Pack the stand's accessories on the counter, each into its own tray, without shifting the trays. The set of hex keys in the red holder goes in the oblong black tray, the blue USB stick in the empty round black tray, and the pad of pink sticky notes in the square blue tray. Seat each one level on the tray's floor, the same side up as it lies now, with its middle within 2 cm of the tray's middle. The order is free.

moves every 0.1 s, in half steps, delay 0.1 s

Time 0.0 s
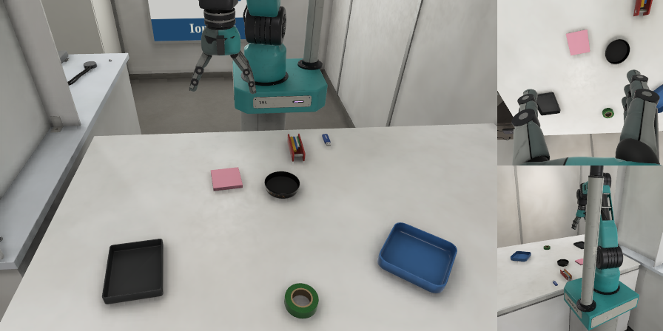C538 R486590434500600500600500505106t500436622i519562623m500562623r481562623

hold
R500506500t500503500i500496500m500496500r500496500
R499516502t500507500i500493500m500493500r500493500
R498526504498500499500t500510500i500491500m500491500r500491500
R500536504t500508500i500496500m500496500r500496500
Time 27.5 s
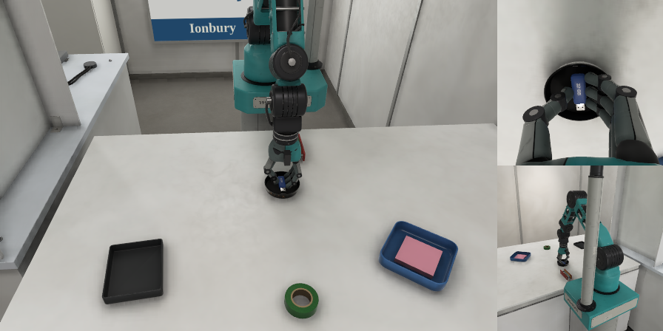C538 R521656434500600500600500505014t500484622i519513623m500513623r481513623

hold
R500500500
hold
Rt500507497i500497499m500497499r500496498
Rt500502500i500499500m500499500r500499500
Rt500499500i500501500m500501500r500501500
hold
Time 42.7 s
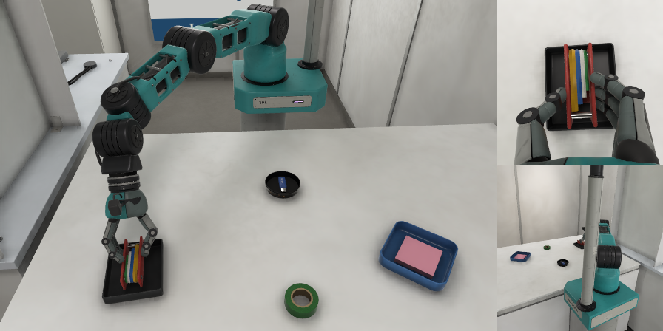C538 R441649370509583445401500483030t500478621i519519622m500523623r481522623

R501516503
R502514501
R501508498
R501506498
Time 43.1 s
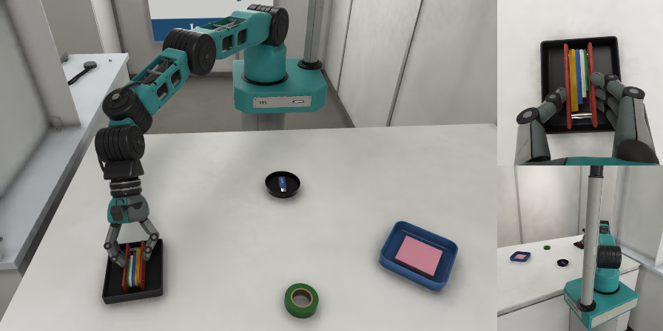C538 R441653370509583445401500483030t500478621i519519622m500523623r481522623

R500502500
hold
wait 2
R500502500t500511497i500495499m500491497r500493498
Rt500501500i500499500m500499500r500499500
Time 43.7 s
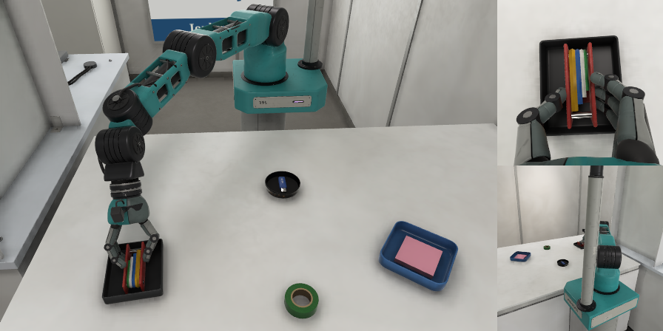C538 R441653370509583445401500483030t500477621i519519622m500523623r481522623

Rt500499500i500501500m500501500r500501500
hold
Rt500500499i500502500m500501500r500501500
Ri500503501m500501500r500501500
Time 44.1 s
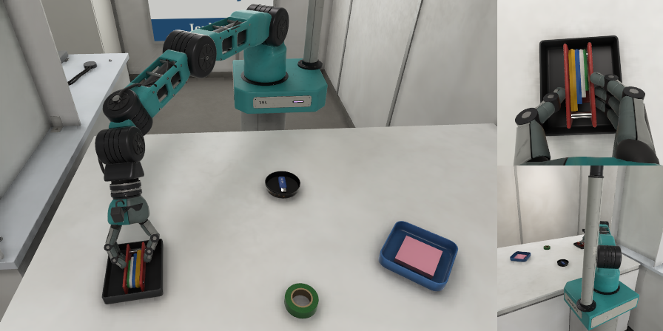C538 R441653370509583445401500483035t500475621i519519622m500524623r481524623

Rt500496500i500508501m500505500r500505500
R500502500t500492500i500513501m500506500r500507500
Rt500492500i500511500
Rt500495500i500505500m500503500r500503500
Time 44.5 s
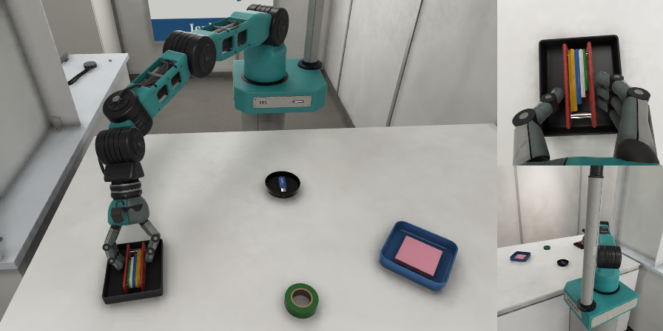C538 R441654370509583445401500483043t500471621i519528623m500528623r481529623

Rt500498500
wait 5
R501492498t500497500i500503500m500504500r500504500
R501484498t500493500i500507500m500508500r500508500
R500476500t500490500i500510500m500510500r500510500
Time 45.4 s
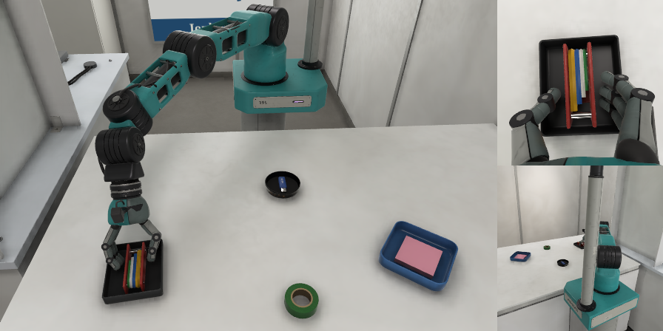C538 R441653370509583445401500483049t500467621i519532623m500531623r481531623

R502470501t500488500i500511500m500511500r500511500
R501464503t500488500i500511500m500512500r500512500
R500458504t500488500i500511500m500512500r500512500
R500452509t500490501i500512500m500512500r500512500
